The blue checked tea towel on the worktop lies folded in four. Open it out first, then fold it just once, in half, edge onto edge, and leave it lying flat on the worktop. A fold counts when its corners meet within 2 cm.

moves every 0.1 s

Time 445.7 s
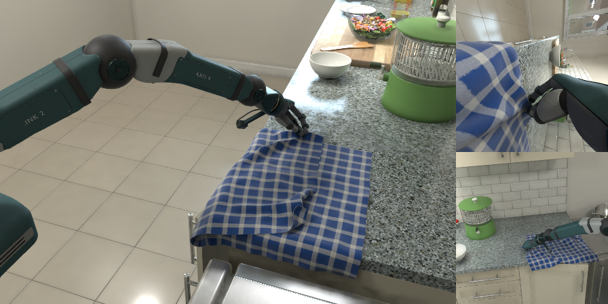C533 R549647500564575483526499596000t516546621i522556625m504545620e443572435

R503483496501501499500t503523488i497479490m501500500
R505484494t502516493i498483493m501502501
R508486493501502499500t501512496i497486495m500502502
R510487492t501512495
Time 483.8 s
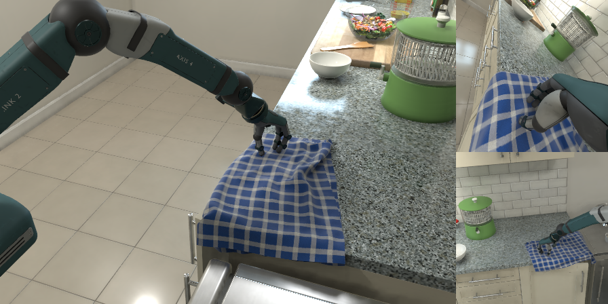C533 R525649482501600500586499551031t515524624i521570626m504570625e437553425

hold
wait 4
R504502499t501498501
R508502497500501500500
R511502496
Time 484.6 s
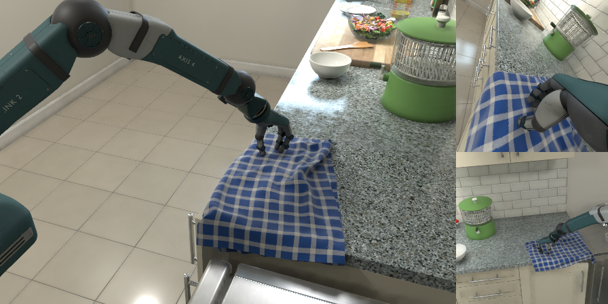C533 R527649482500600500587500550033t517522625i521570626m504570625e438553425

R511503495500502500500t499500500
R512503495
R511503495500502500500t498502499
R512503494
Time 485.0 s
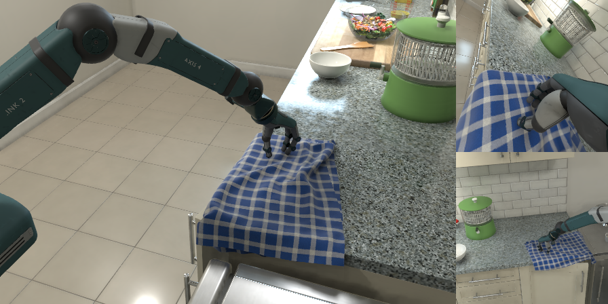C533 R531649480500600500588500548033t517521625i521570626m504570625e440556425

R512503494t497503499
R512502495500501499500
R511502496500502500500t498502500
R507502497
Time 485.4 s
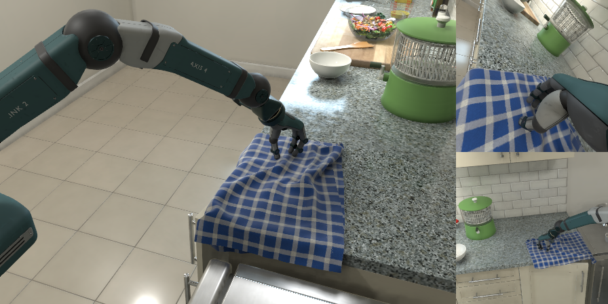C533 R536649478500600500589500546031t515523624i521570625m504570625e442558424

Rt499502500
R501502499
Rm499501500
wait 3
Rt500501500
hold
Ri500501500
hold
Rm501500501
hold
Ri499501500
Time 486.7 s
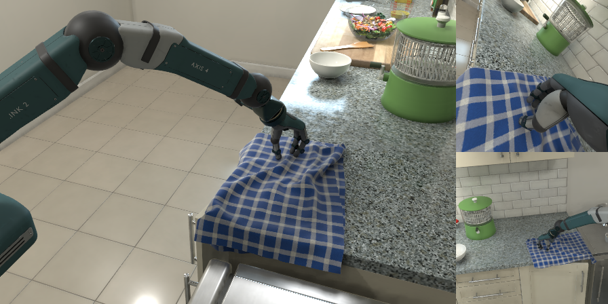C533 R536649478500600500589500546031t515524624i521570625m504570626e442559424

Rt499500500
Rt499500500
R504502499t500499500
R508502498500501500500
R511502497i501500500m500501500
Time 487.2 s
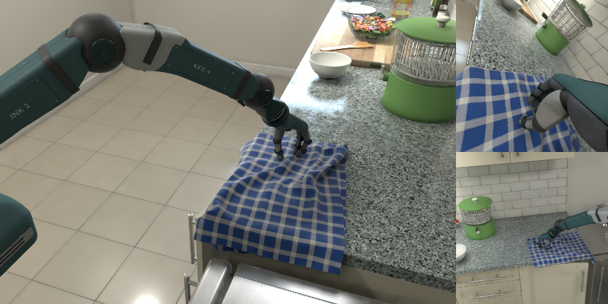C533 R538649477500600500589500545032t515523624i520571625m505569626e443560424

R511502496500501500500t500501500i501499500
R509502497
R505502498
hold
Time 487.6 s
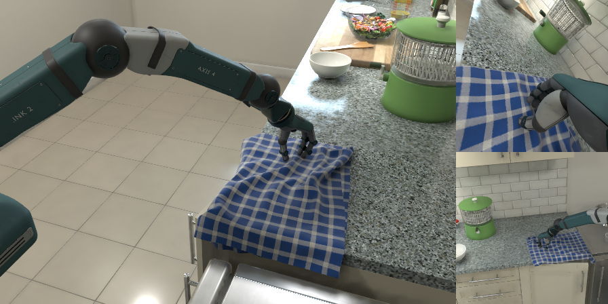C533 R541649476500600500589500545031t516523624i521570625m505570625e444562424

Rm499500500
Rt499501500
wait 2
R500496500
R500488501m500501500
R502480501
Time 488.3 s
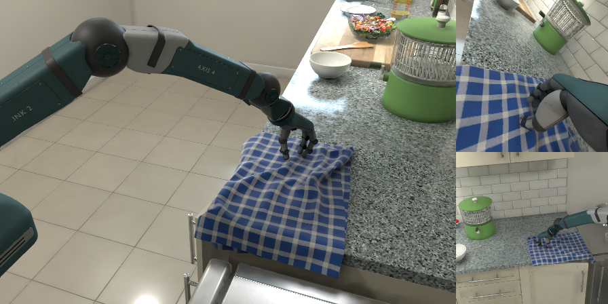C533 R541648476500600500589500545031t515524624i521570625m504570625e444561423

R503477500500500499500m501500500
R509478500500499497500
R516482500500499496500t500499500
R523486500500499495500
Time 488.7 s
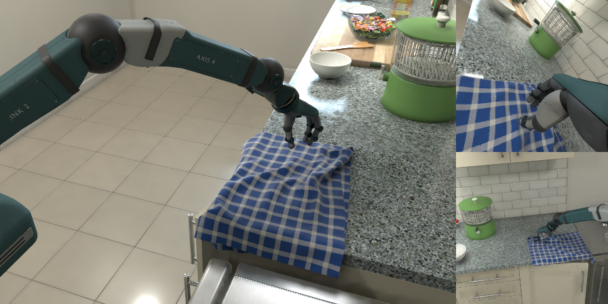C533 R545639477504600500589497546031t515524624i521570625m504570625e444560423

R527489500500498494500
R529489500500498493500
R530489499499498492500
R529490498499498492500
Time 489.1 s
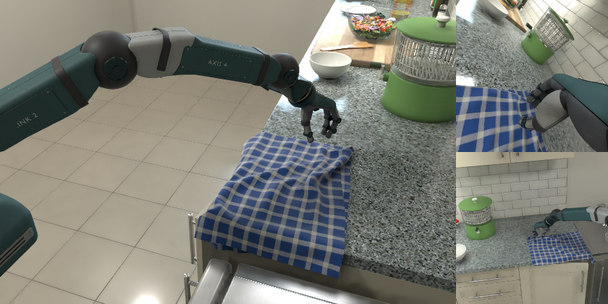C533 R556634477512599500587489548032t515523624i521570625m505570625e448568423

R529491499499498492500
R528492499499498493500
R526493499499498493500
R517495499
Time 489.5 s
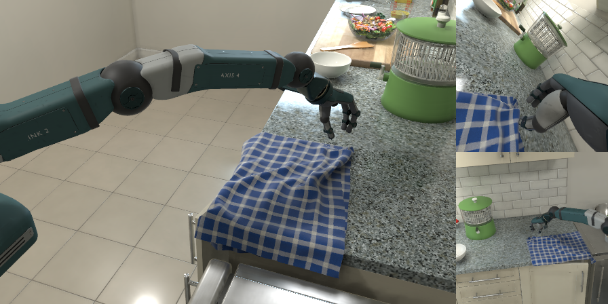C533 R568631476522598498584482551032t515523624i521570625m505570625e453582423

R507497500
hold
hold
R491502505501500502500t500501500
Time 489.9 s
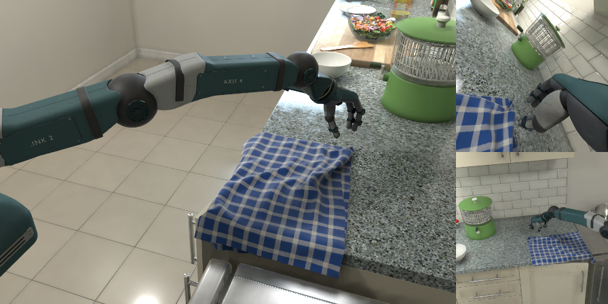C533 R570630476523597498584481551032t515523624i521570625m505570625e454586423

R480504510501501505500m500499500
R473505514501501507500
R472506515501501508500
R473506515500501508500
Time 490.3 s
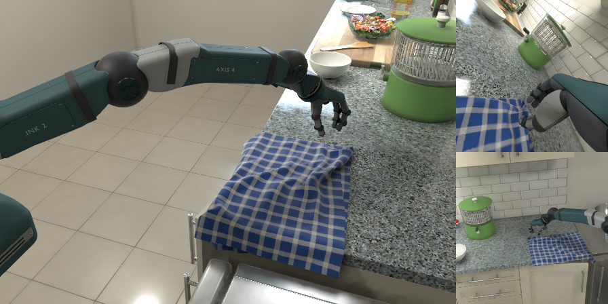C533 R560632481515599500586487550030t515524624i521570625m505569625e450575425

R473506515500501508500
R472506515500501508500
R472508515500501508500
R474518513501500505500
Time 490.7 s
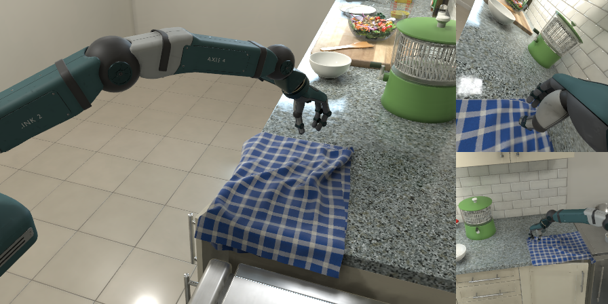C533 R549635487504600500587496549030t515524624i521570625m505569625e447570427

R480526509501499501500
R487530505
R495524503
R499515501
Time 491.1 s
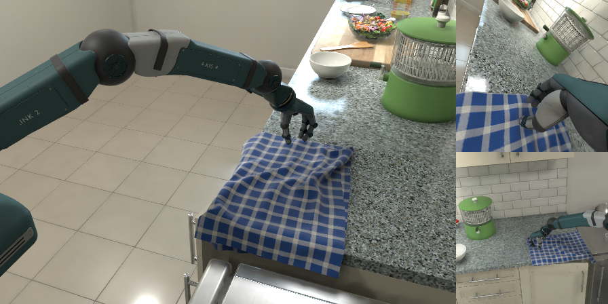C533 R543645489503600501587497550030t515524624i521570625m505569625e445568429

hold
hold
hold
R500503501
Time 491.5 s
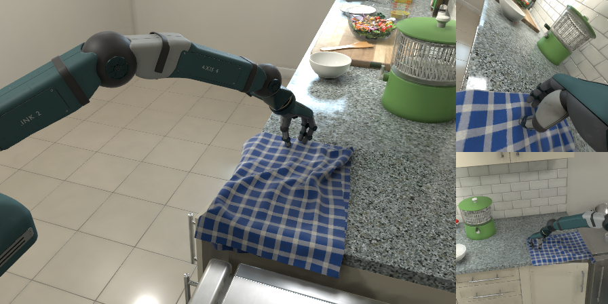C533 R543647489503600501587497550030t515524624i521570625m505569625e445569429

R500506501
R499507501
R499506500
hold
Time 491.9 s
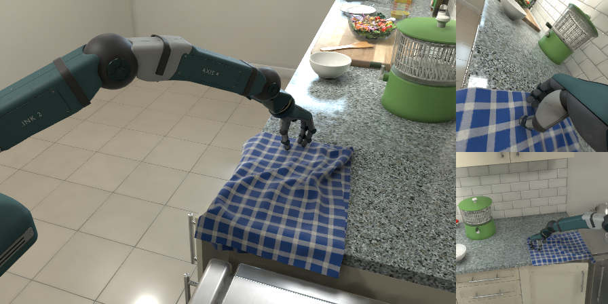C533 R543649490503600501587497550030t515525624i521570625m505569625e446570429

R500502500
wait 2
Rt501500500
Rt501505500i500495500m500495500
hold
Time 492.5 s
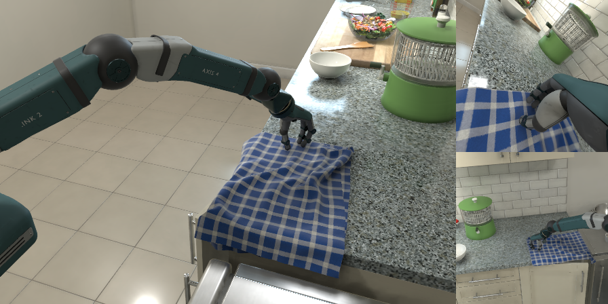C533 R543649490503600501587497550026t515526624i521567625m505567625e446570429

Ri500495500m500495500
Rt500504500i500495500m500495500
Rt500504500i500495500m500495500
Rt500504500i500495500m500495500
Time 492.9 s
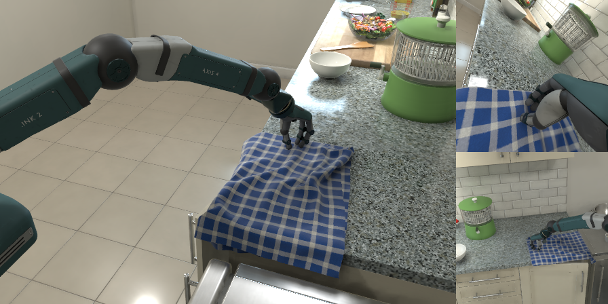C533 R543649490503600501587497550015t515531624i521561625m505560625e446570429

Rt500505500i500495500m500495500
Rt500505500i500495500m500495500
Rt500505500i500494500m500495500
Rt500505500i500494500m500495500
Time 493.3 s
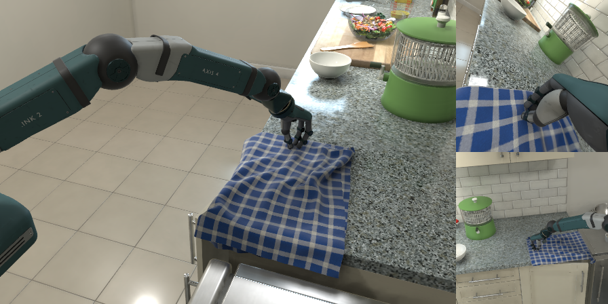C533 R543649490503600501587497550005t515535625i521555626m505554626e446570429

Rt500506500i500494500m500495500
Rt500506500i500494499m500494500
Rt500506499i500494498m500494499
Rt500507499
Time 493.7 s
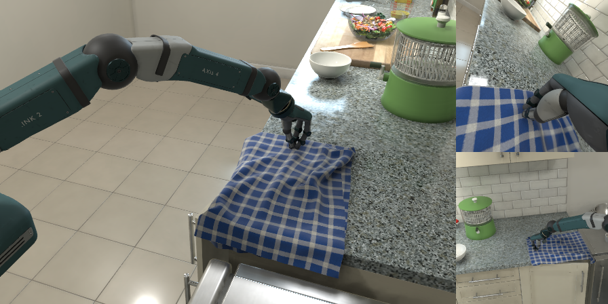C533 R543649490503600501587497550000t515539625i522549625m505548625e446570429

Rt500507499
Rt500507499
Ri499500500m499500500
Rt502514495i498493497m500496498
Rt503527487i497483492m501491495
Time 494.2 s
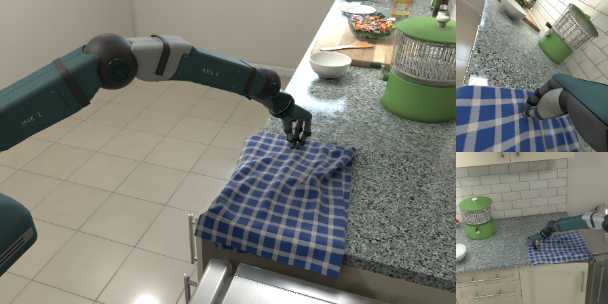C533 R543649490503600501587497550000t514542625i521551626m504548626e446570429

Rt506539477i497474486m502486492
Rt507539475i496472484m501486491
Rt506537477m500487492
hold
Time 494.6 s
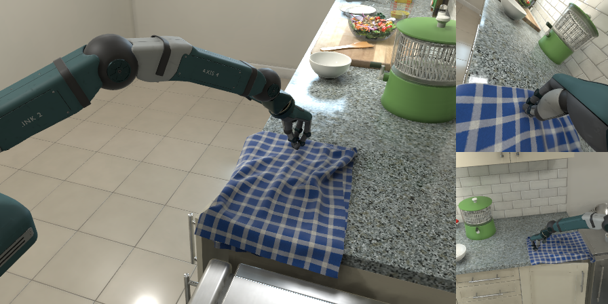C533 R543650490503600501587497550000t514547623i522549625m504546624e446570429

Ri496474485
hold
hold
hold
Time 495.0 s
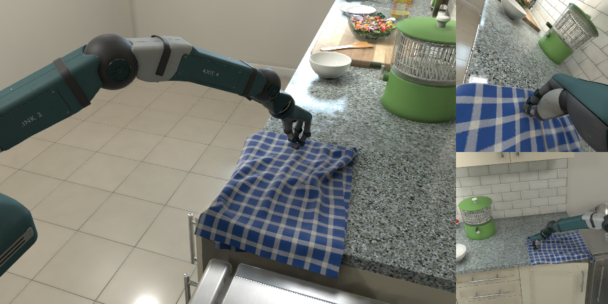C533 R543650490503600501587497550000t514547623i522549625m504546624e446570429

R500500500
R499496500
R497491501
R496487502
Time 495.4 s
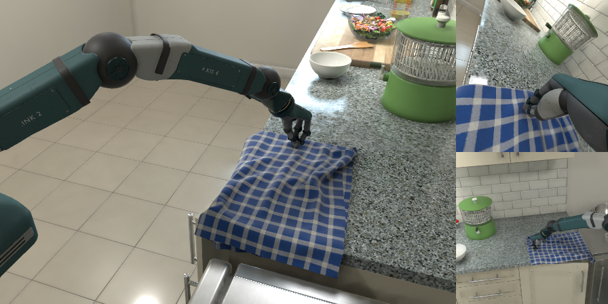C533 R543648490503600501587497550000t514547623i522549625m504546624e445569429

R496487501
R498491501500500500500
hold
R500500500t501496501i499502500m500505501
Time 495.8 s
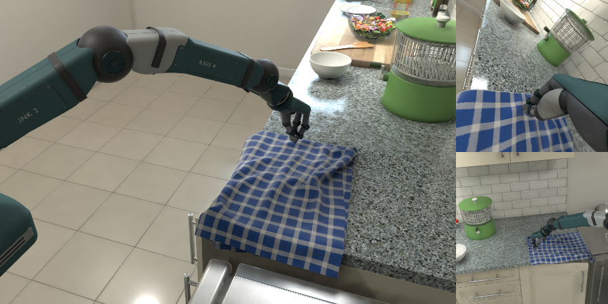C533 R542644490503600502586496550000t514547623i522549625m504546624e444566429

hold
Rt502502500i499497499m500503500
Rt504530485i498478489m501492495
Rt505534481i497474487m501490494
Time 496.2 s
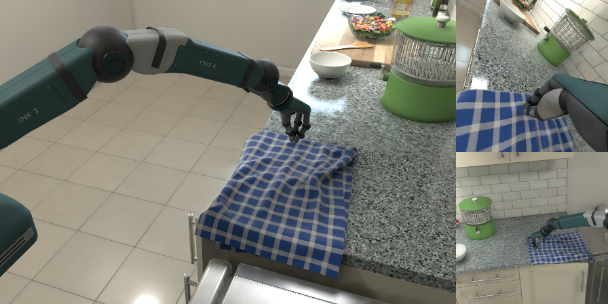C533 R542644490503600502587497550000t514546624i521552626m504549624e444566429

Rt504525488i498480491m500493496
Rt504523488i498480491
Rt504520490i498483492m500494497
Rt503513494i498487494m501497498
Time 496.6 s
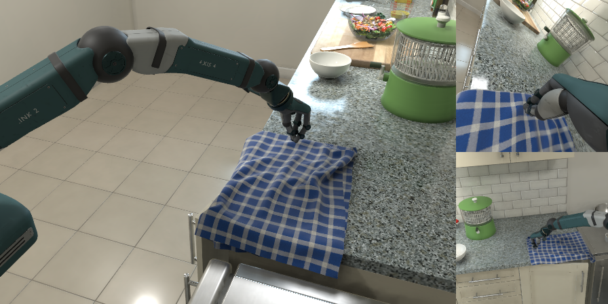C533 R542644490503600502587497550000t513548623i520552626m503548624e444566429

hold
Rt504520491i500482492m501494497
Rt505526486i499477489m501492495
Ri498478489
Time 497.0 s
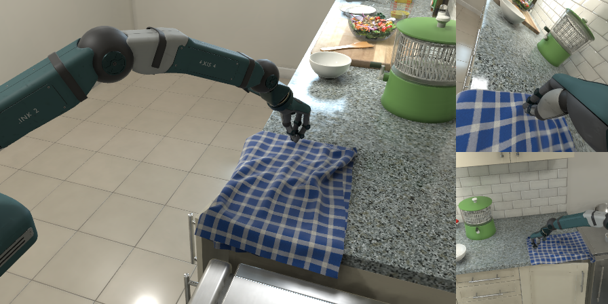C533 R542644490503600502587497550000t514548623i523551626m505548624e444566429

Rt504522488i496481491m500493496
Rt504524487i496480490m500492496
hold
Rt504519491i497484492m501494497
R500500500500499499500t504517492i497486493m501495497
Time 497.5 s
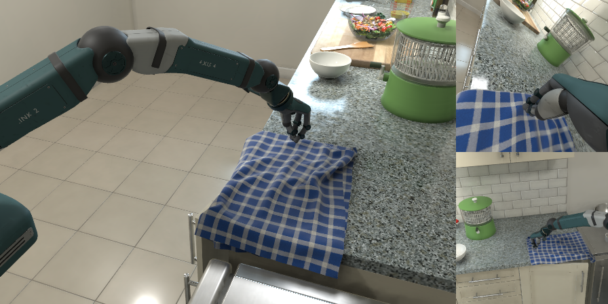C533 R542644490503600502587497550000t513549622i522549625m503548624e444566429

R498496502498497498500t503504497i498496497m501503499
R496493504497494497500t502482502i499513501m500516502
R495490505496493496500t501468503i498528502m500523502
R495490506496492496500t502467504i500522502m499523502
